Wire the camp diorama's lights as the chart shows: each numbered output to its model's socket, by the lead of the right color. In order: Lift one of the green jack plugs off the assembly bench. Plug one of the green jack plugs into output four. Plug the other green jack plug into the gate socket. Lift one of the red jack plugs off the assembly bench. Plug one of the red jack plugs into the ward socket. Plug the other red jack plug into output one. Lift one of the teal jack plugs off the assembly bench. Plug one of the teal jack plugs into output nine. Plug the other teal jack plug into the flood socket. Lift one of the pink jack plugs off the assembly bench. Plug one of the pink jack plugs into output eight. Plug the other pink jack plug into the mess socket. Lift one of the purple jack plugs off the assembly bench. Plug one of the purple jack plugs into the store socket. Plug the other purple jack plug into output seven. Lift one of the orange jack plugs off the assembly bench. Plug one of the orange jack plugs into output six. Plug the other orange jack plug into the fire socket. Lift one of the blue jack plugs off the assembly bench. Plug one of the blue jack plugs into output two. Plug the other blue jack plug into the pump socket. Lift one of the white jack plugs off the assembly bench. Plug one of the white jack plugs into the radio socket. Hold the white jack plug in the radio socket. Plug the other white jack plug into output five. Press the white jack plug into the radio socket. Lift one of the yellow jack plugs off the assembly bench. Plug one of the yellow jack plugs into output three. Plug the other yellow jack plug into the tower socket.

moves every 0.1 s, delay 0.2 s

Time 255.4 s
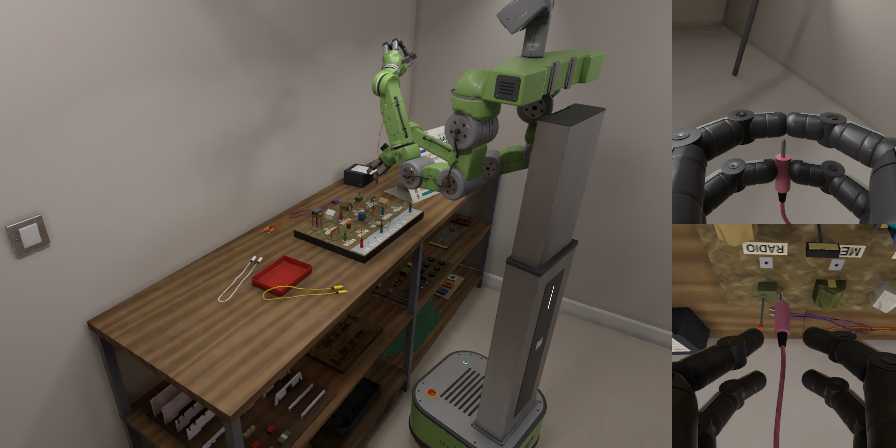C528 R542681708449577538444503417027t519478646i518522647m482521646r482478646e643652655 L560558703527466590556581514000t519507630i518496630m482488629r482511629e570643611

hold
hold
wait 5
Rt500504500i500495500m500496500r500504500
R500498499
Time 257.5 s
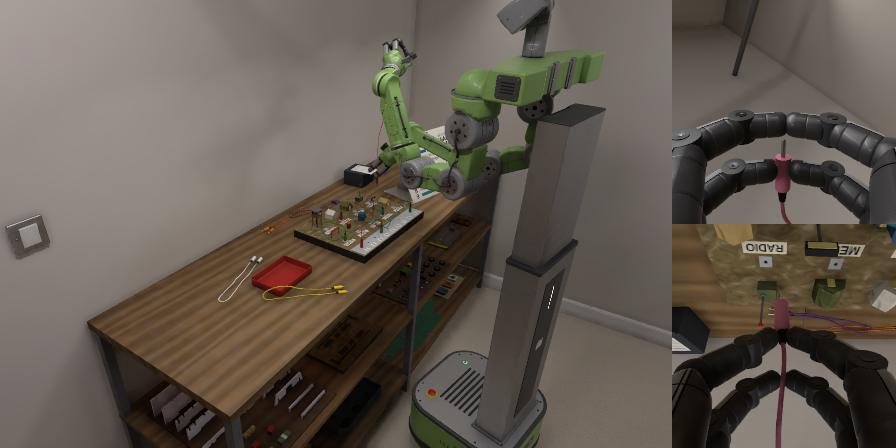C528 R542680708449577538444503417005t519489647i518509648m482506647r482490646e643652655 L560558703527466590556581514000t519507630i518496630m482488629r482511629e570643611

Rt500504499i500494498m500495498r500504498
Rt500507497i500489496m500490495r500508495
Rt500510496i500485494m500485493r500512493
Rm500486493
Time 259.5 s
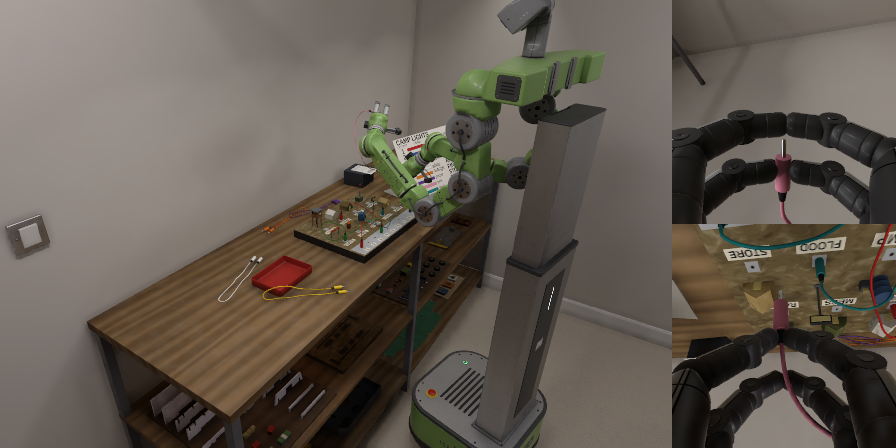C528 R566685692453576545432502426001t519489646i518507646m482504646r482493646e667657645 L544618699517479596483596524000t519507630i518496630m482488629r482512629e581667592

R510522494 L491550489499492517500
R507523496 L491549488499492516500
R504522498 L493548486498492516500
R502519499 L494547484497492516500
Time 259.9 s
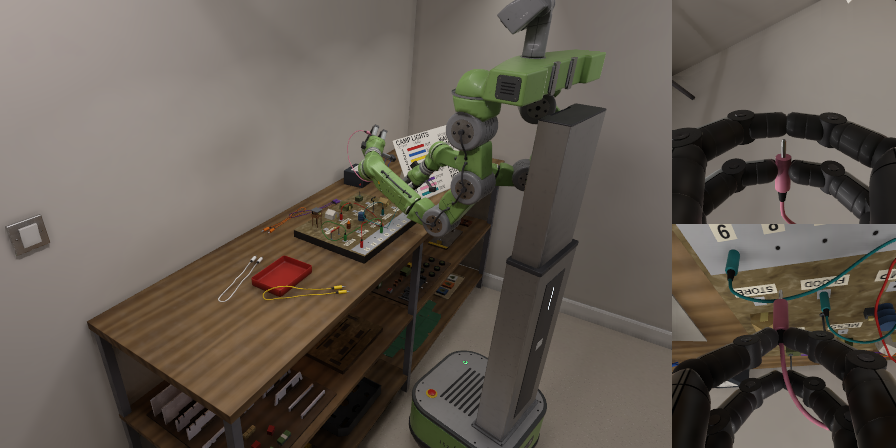C528 R571694690455577546430501429001t519489646i518507646m482504646r482493646e672658643 L539639695510483598457588519000t519507630i518496630m482488629r482512629e587673586

R501514499 L495548482497491516500
R501510499 L496547480498491516500
R500508499 L498547477497492515500
R501507500 L500545476497492514500
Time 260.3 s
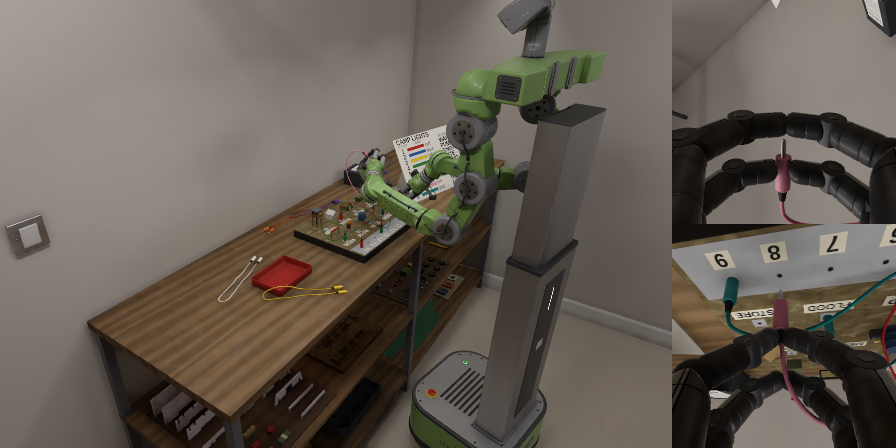C528 R572702689455577546430501429001t519489646i518507646m482504646r482493646e674660643 L536660688501488599436576509000t519507630i518496630m482488629r482512629e594676579

R501505500 L500530483498494509500
L501511493499497504500
hold
hold
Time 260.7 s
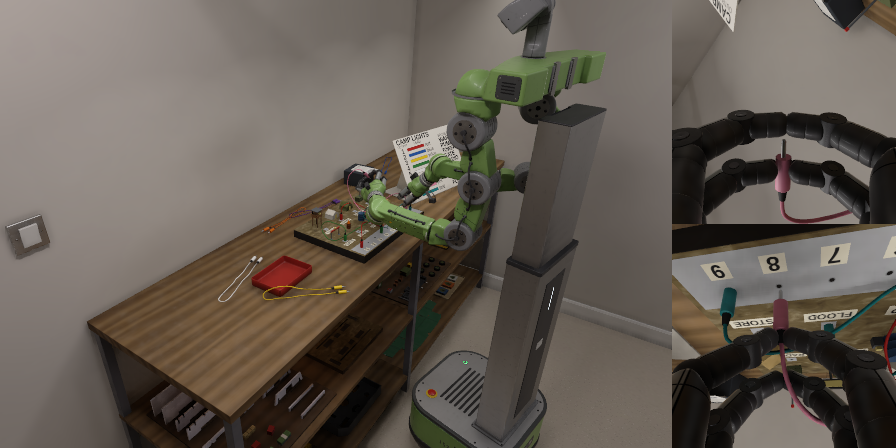C528 R572704689455577546430501429001t519489646i518507646m482504646r482493646e674660643 L535676680493491599424565500000t519507630i518496630m482488629r482511629e602677573

hold
hold
hold
hold
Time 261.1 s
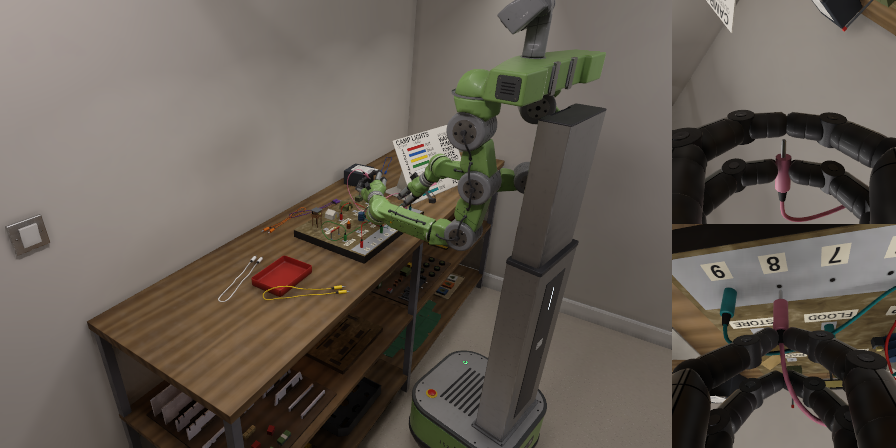C528 R571705690455577546430501429001t519489646i518507646m482504646r482493646e674660643 L535676680493492599423564500000t519507630i518496630m482488629r482511629e602677573

hold
R502500500501501501500
R503501500
R502502499501501501500
R501502499
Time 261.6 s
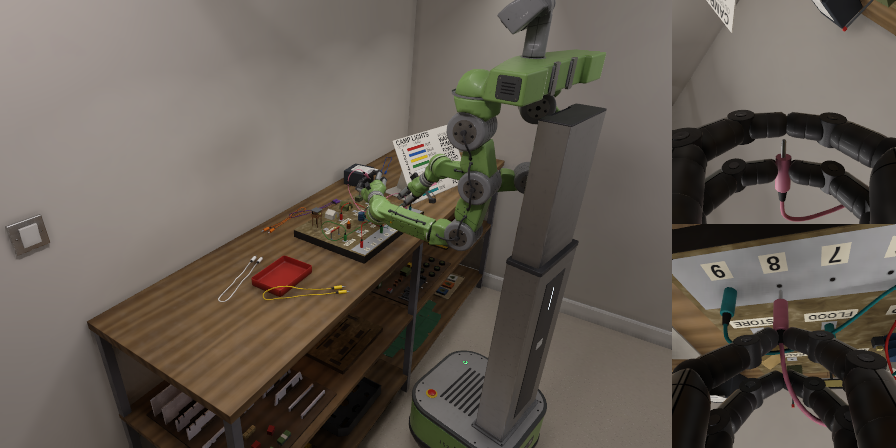C528 R572705690455577546429501429001t519489646i518507646m482504646r482493646e674661643 L535676680493492599423564500000t519507630i518496630m482488629r482511629e602677573

R499503501
R498505503
R499505502
R500505499
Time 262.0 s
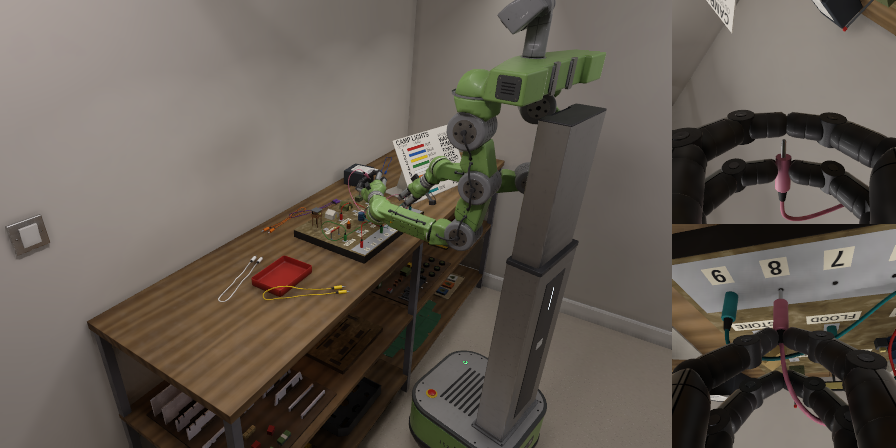C528 R572706690455576547429501430001t519489646i518507646m482504646r482493646e675661643 L535676680493492599423564500000t519507630i518496630m482488629r482511629e602677573

R501503499
hold
hold
hold
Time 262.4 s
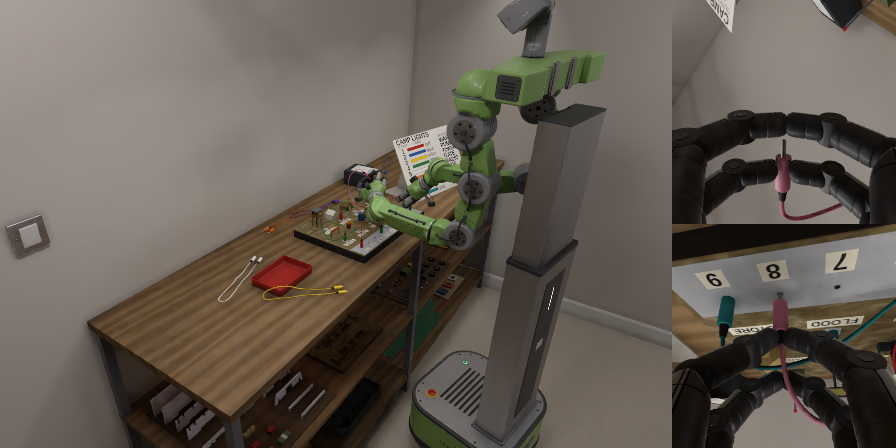C528 R571708690455576547429501430001t519489646i518507646m482504646r482493646e674661643 L535676680493492599423564500000t519507630i518496630m482488629r482511629e602677573

hold
R501502500
R501505500
R501507500
R500508500
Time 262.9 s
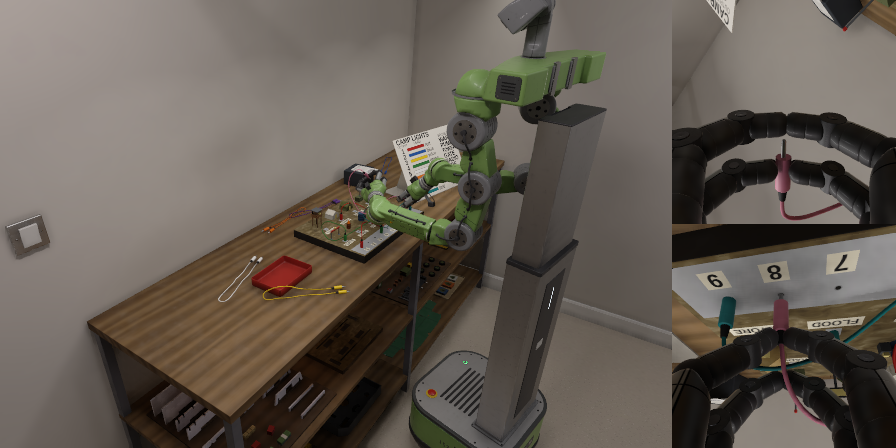C528 R571708690455576547429501430001t519489646i518507646m482504646r482493646e674662643 L535676680493492599423564500000t519507630i518496630m482488629r482511629e602677573

R501509500
R502510500
R502510500
hold
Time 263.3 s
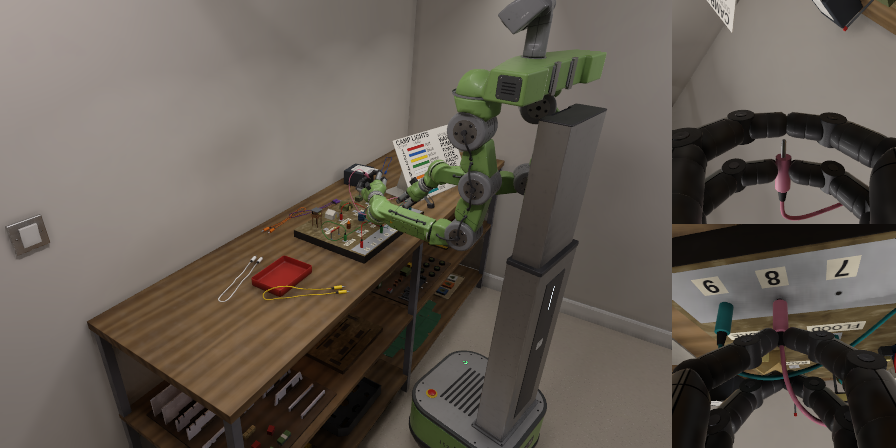C528 R571710691455575547429501430001t518489646i518507646m482504646r482493646e674662643 L535676680493491599423564500000t519507630i518496630m482488629r482511629e602677573

hold
R502504500t500505497i500492496m500492495r500508496
R502502500t500490500i500509500m500510500r500490500
R502500499t500476501i500529501m500531501r500471501
R503497498t500470501i500533501m500535501r500467501
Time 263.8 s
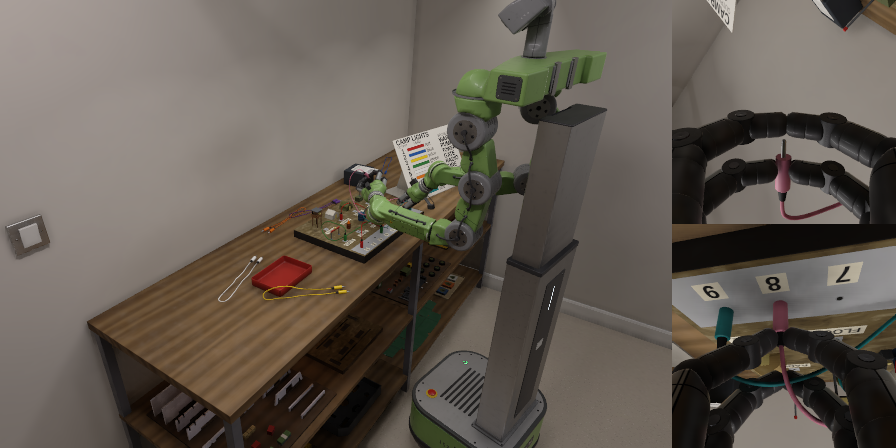C528 R571711690455576547429501430002t518489646i518507646m482505646r482493646e674662643 L535676680493491599423564500000t519507630i518496630m482488629r482511629e602677573

R505493495t500477500i500530500m500530500r500472500
R508491492i500516499
R511490489i500507500r500493500
R512488488i500502500m500503500
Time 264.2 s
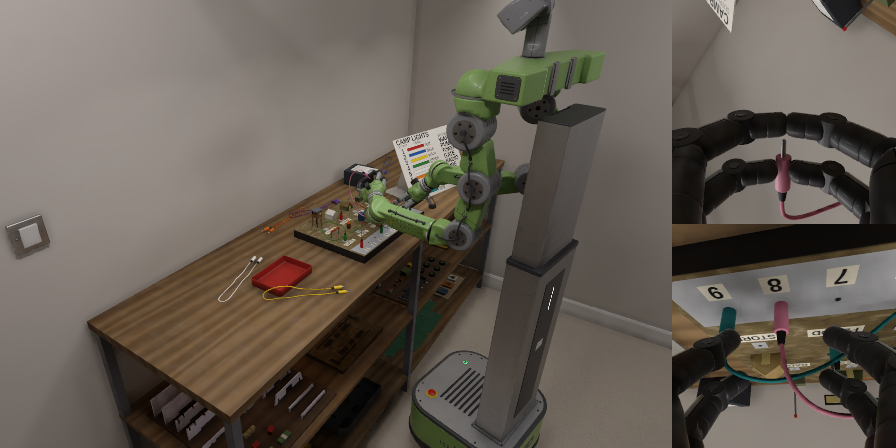C528 R572709689455576547429501430064t518459647i518539647m482538647r482461647e675662643 L535676680493492599423564500000t519507630i518496630m482488629r482511629e602677573

R512487487
R512484488
R510474490
R508463493e504496500
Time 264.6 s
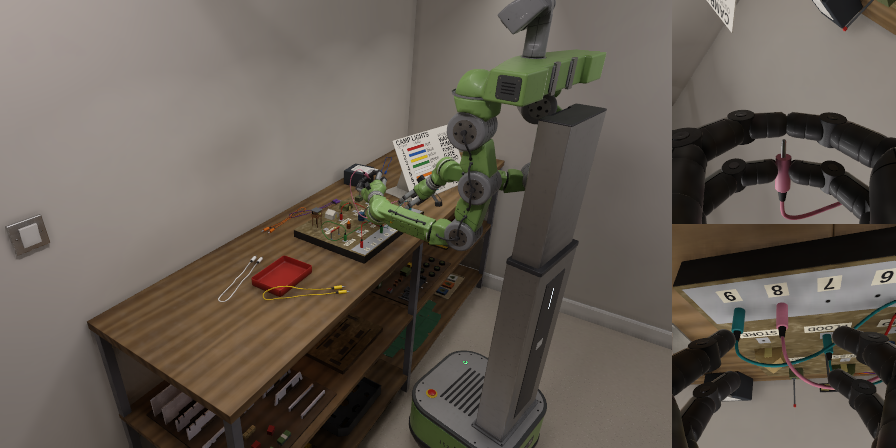C528 R577704684455576547429501430070t518457646i518543647m482543647r482457647e681660642 L535676680493491599423564500000t519507630i518496630m482488629r482511629e602677573

R502456498e495498501
R496454505501500499500e484497502
R487456515503499498500
R478459523504499497500
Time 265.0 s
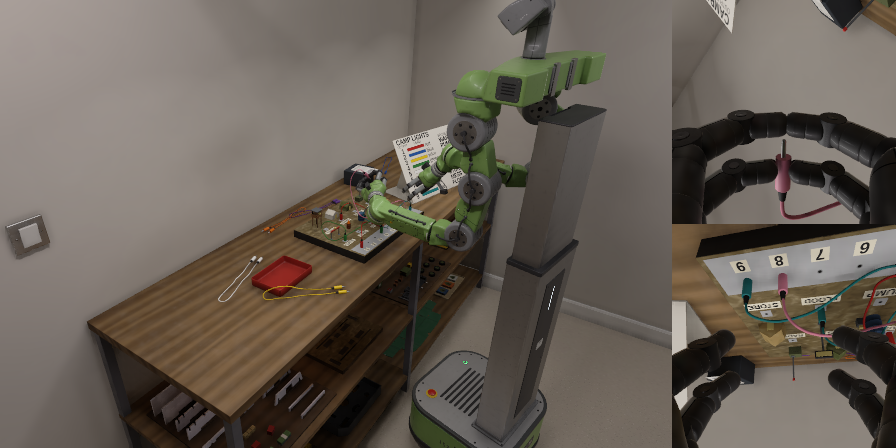C528 R580688682455576547429501430070t518457646i518543646m482543647r482457647e683658642 L535676680493491599423564500000t519507630i518496630m482488629r482511629e602678573

R472462525505498496500
R469463522505497495500
R467464517505496495500
R465464512505495494500
